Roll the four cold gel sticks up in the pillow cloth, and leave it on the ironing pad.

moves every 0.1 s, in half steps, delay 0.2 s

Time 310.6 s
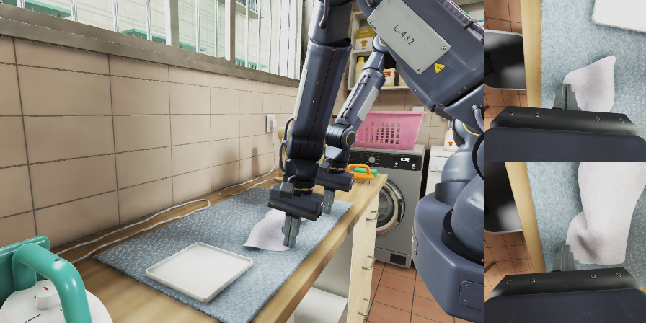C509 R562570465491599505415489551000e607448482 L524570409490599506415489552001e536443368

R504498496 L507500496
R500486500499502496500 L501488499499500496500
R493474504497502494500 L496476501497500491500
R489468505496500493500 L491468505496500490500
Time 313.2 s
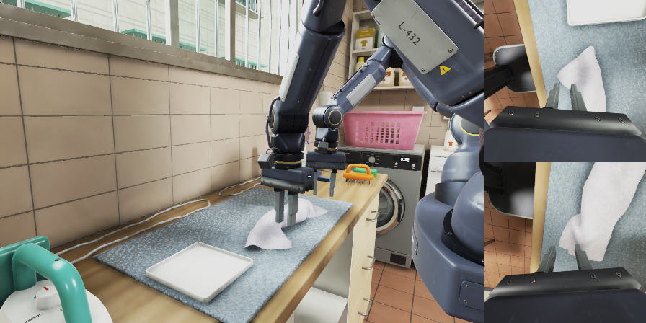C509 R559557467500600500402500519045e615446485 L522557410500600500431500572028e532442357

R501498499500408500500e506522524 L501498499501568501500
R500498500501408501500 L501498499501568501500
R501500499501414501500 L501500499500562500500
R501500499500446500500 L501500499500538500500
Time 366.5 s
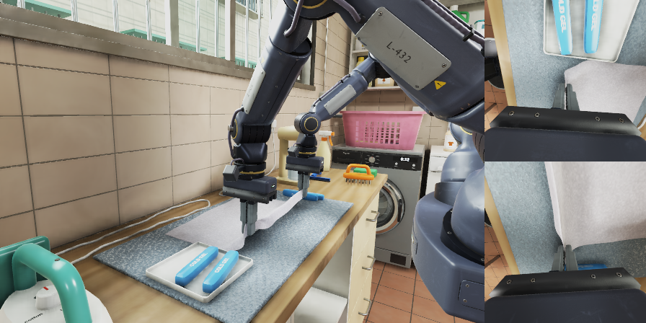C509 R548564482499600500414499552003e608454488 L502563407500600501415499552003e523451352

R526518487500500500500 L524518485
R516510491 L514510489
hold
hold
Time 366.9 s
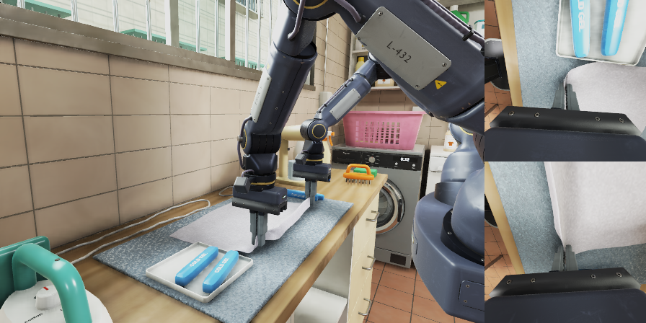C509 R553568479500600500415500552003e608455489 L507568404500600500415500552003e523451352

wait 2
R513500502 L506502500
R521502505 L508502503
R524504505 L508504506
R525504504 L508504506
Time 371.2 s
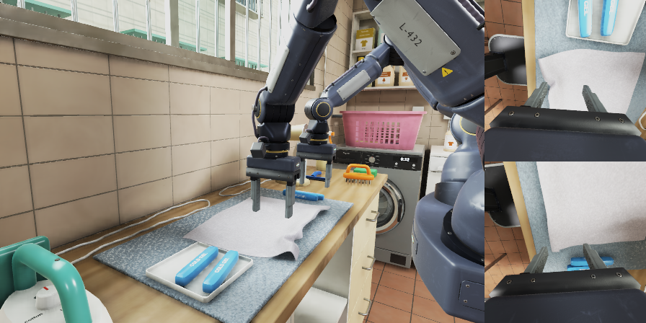C509 R554552476500600500415500552070e616445484 L514552410500600500414500552070e530443352

R410520530e434558518 L421520533
R403520531500500500464e430562511 L415520536501500501462
R403518531 L414520537501500501500
R401518532501500501463 L413520538501500501465
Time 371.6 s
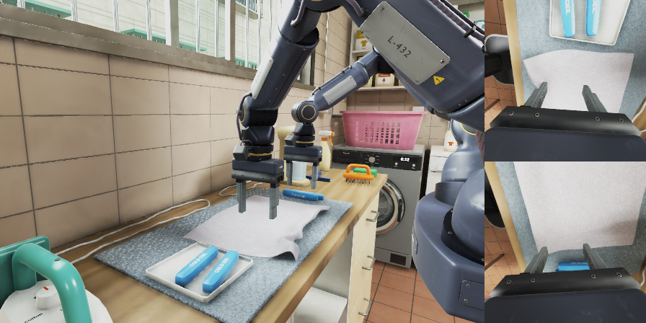C509 R542554480500600500414500552070e607452487 L504554415501600500414501552067e525449356

R404520533 L414520537
R404520533501500501484 L417520537501500501488
R416522527 L434524529
R439524519 L457526519
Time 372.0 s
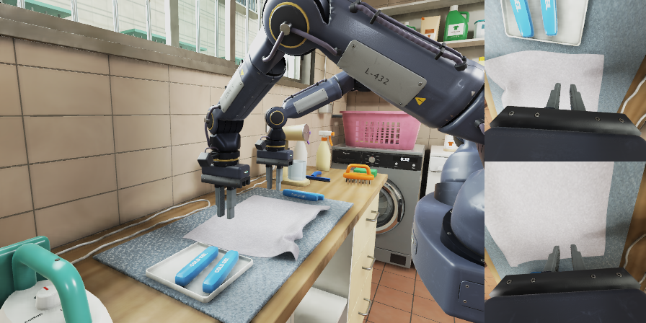C509 R521559488500600500415500552020e592466486 L485559424500600500415500552018e518462363

R466528510 L479528509
R487530504 L494528503499500501500
R497532500 L500530500
R500532500 L500528500
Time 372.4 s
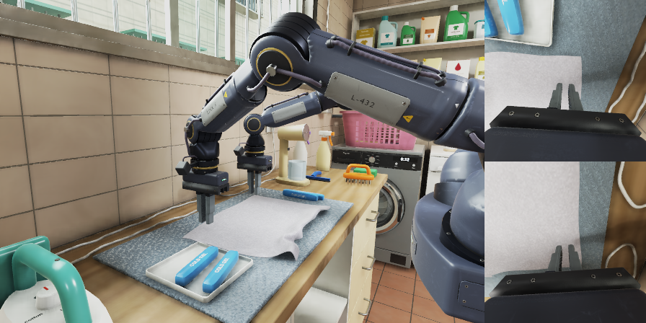C509 R507564493500600500415500552012e581479483 L475565429500600500415500552012e515473370

R498520504 L494518505
R494506508 L487506510
R491502508 L483504514
R490502510 L480502516
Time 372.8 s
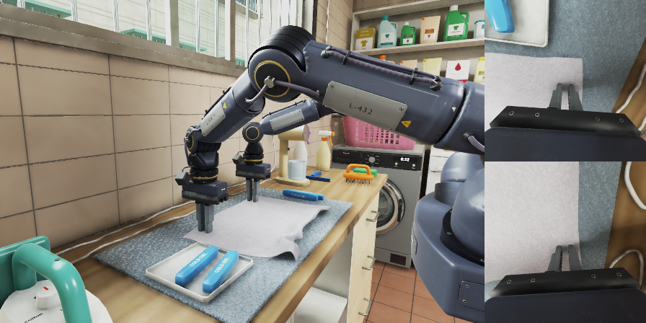C509 R506570493500600500414500552012e579483482 L474570429500600500415500552012e514477372

R490502510 L480502516
R490502510 L481502515
R488502508 L480502514
R490502507 L480502514
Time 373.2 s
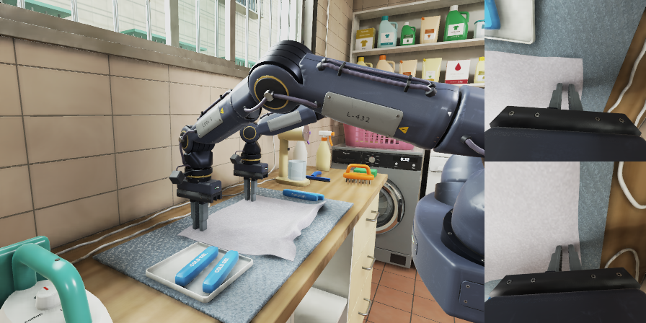C509 R504570495500600500414500552012e577486481 L470570433500600500415500552012e514482375

R490502507 L480502514
R491498508 L483500514
R494480505 L491482508
R503460500500500500509 L501460501501500501509
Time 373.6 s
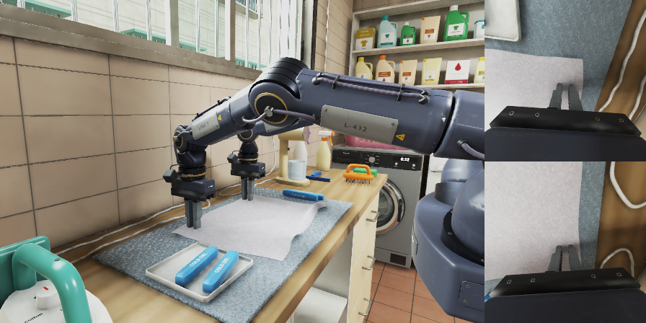C509 R502570497500600500415500552012e575489480 L465570436500600500415500552011e515487380

R527448491 L522446488
R551448485500500500523 L545448474500500500523
R576450481e565420537 L565452461e506416439
R590454473500500500530e575418533 L579456453500500500515
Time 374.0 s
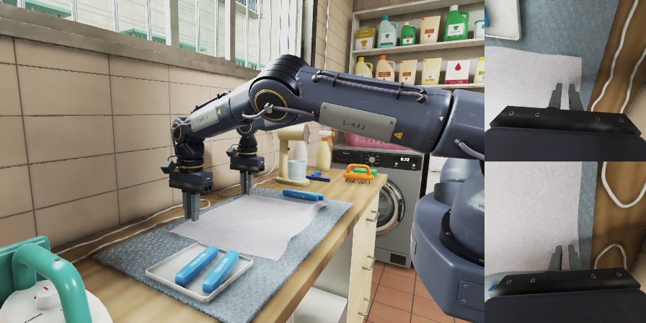C509 R503564497500600500414500552012e577484480 L465564436500600500415500552020e515483379

R596458470e577420523 L585456450
R597458472499500499512e575426515 L586456452500500497511
R587462476e568438508 L578460457500500497500
R571468479e555452500 L563468465
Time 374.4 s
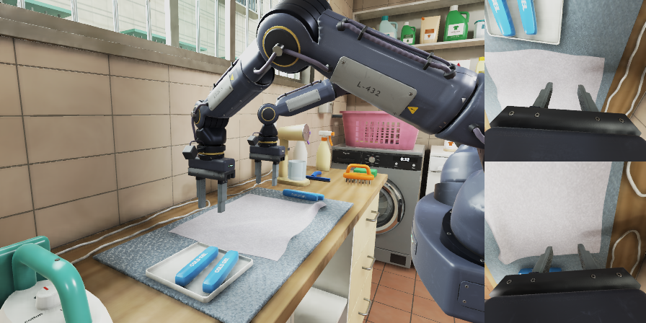C509 R520554492499600501415499552049e593465487 L481554427499600500415499552049e518463365

R541480486e531474498 L537482478
Re508494500
hold
R500500500500500500500
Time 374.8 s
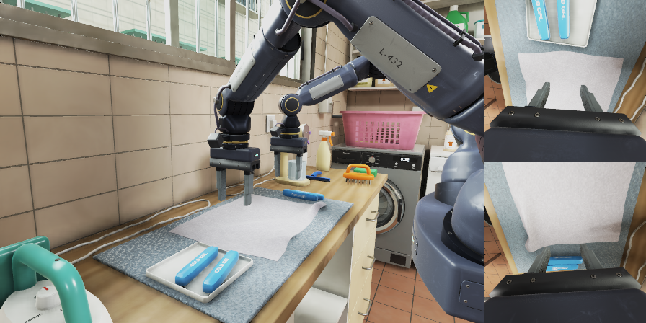C509 R535548487500600500415500552060e605454487 L493548419500600500414500552060e523452356

hold
hold
hold
L501498499
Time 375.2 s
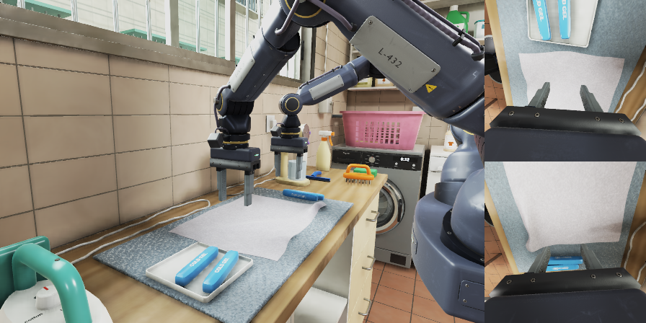C509 R535548487500600500415500552060e605454487 L493548419500600500414500552060e523452357

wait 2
R507500504500516500500 L500500492500500500503
R512504510500532500497 L498502483500498500505
R515504510500536500500 L495502474500496500500
R515504510500538500500 L494504470500496500508
R514504512500538500500 L493506466500496500500
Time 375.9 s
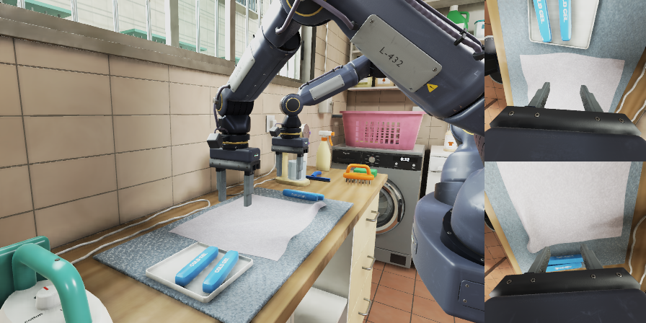C509 R536548489500600500421500561060e606454487 L493548418500600500414500551060e523452355

R515506513500538500500 L494506464501496501503
R517506512500538500500 L493506463501494501500
R517504512500538500500 L493506463500494500503
R514504512501538501500 L493506463
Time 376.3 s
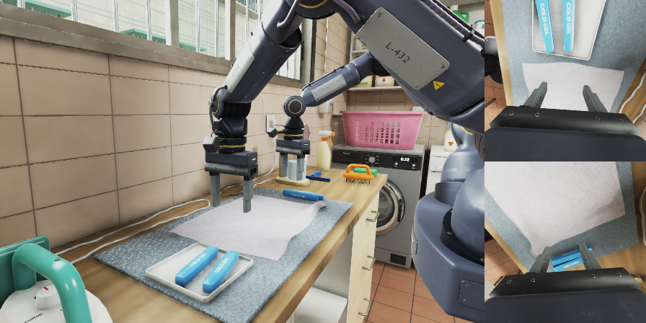C509 R539550491500600500441500581057e607452486 L491549411500600500413500549071e523451351

R514504512501538499497 L493506463500496500503
R515504510500538500500 L493506463500494500500
R515506510500538500500 L493506463500494500503
R517506512500536500500 L494504464499496501500
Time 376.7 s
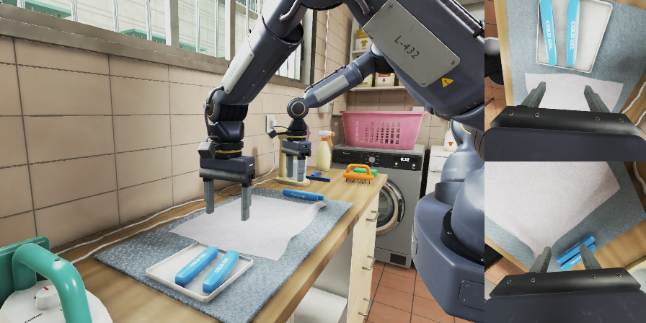C509 R542551494500600500467500594057e608451485 L489551403500600500411500546077e524450347

R514504512500536500497 L494504464499496501503
R515504513500538500500 L493506463500496500500
R515504513500538500500 L491508462500494500503
R515504510500538500500e504500502 L493506466500494500500
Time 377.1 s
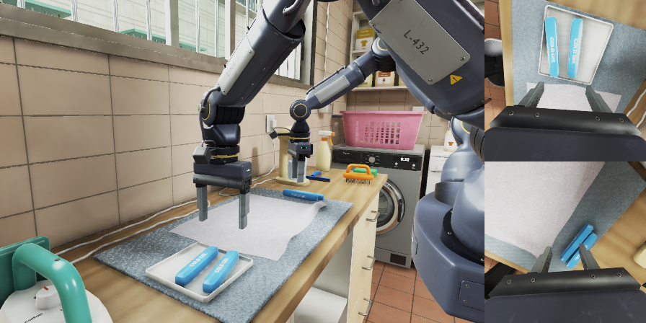C509 R545553497500600500494500600053e609450485 L487552396500600500409500542083e524449343

R515504510501538501500e504500502 L493504466500496500503
R514506512501538501497 L495504469500496500500
R515506513500538500500 L495504472500496500500
R517504512500538500500 L496504476
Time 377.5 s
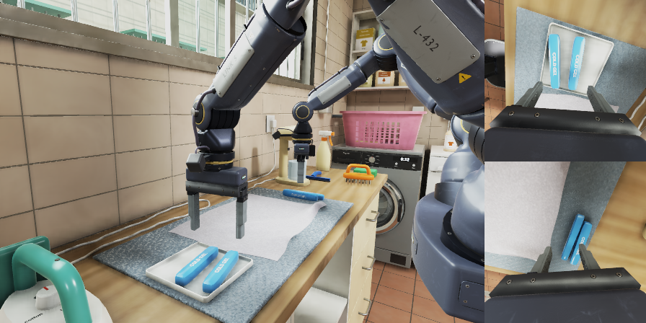C509 R548554499500600500523500597053e610449485 L485554388500600500408500539089e525449339

R515504510500536500500 L498502480500498500500
R508502506500522500500 L500500489
hold
hold
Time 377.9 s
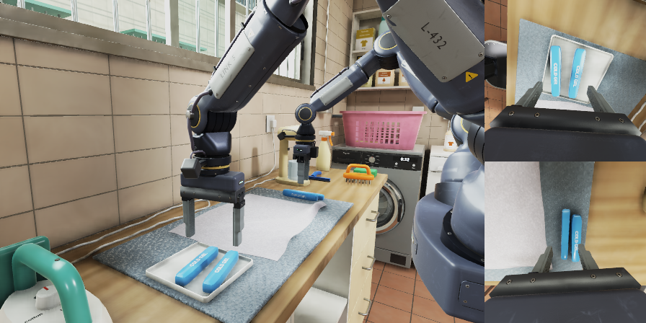C509 R551555502500600500549500587050e610448484 L484555383500600500407500537089e525449336

R503498500
hold
hold
R492516494500502500500 L499518499
R482534490500506500500 L497538500
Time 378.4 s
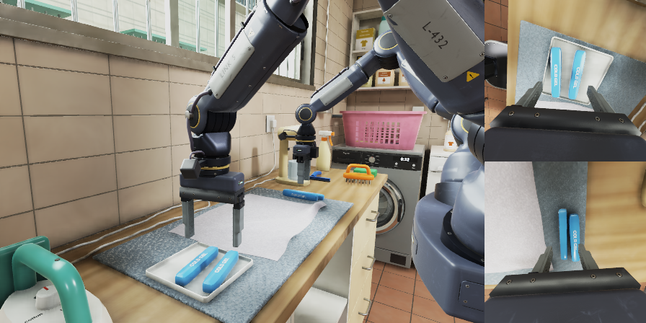C509 R551555502500600500552500585050e610448484 L484555383500600500407500537089e525449336

R482540490 L496544501
R489534491 L497536500
R495524491500502500500 L501526499
R496518490 L501522499500500500489
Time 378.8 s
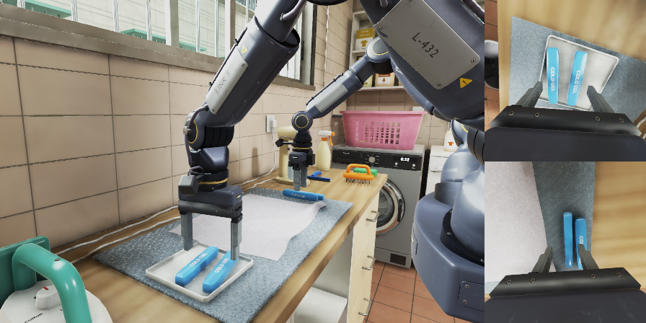C509 R548562501500600500554500584050e606452485 L483562383500600500407500537089e522452337

R495506486 L501514499
R492496483 L501504499500498500479
R491492481
R491494481 L501498499501500501469
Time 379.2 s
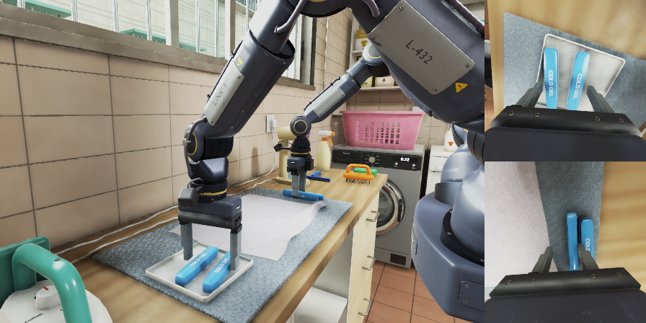C509 R546565498501600500555500584050e603454485 L483567383500600500407500537089e520455339

R492498480
R492498480 L501500499500500500484
R492494483 L503500500
R493488484500500500508 L503502500
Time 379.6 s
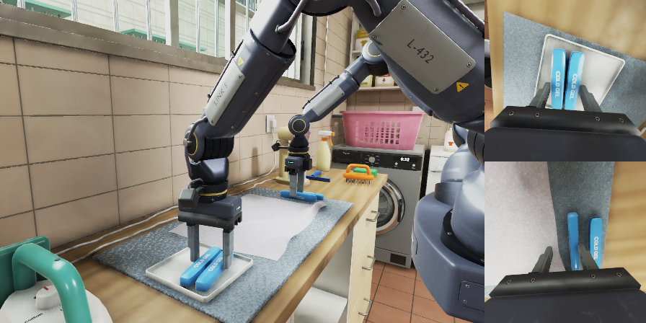C509 R544564495500600500555500584050e601453483 L483567383500600500407500536052e520455338

R502474496
R511466512500498500529
R522472529 L503502500500500500504
R530482538500496500534
